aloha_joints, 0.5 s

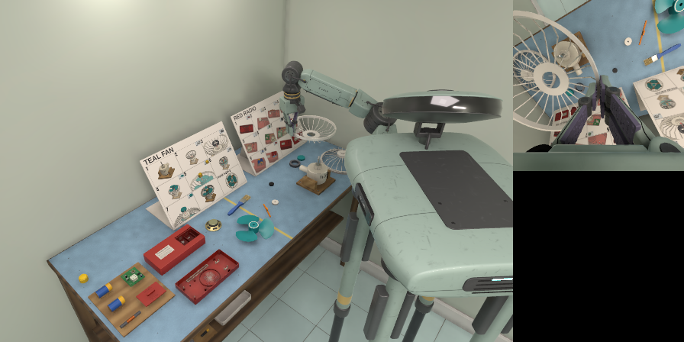R joints 14 114 -76 77 -70 110 -133, 703 253 290, 2 -4 -100, -38 93 -4, 4. Torso joints 618. Base. Camera -621 458 1043, 81 -4 -58, -5 -100 0
[0.236, 1.995, -1.328, 1.335, -1.225, 1.916, -2.325, 0.03, 0.618, 0.000, 0.000, 0.000]

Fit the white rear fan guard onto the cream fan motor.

[0.329, 1.913, -1.433, 1.434, -1.260, 1.789, -1.886, 0.00, 0.618, 0.000, 0.000, 0.000]
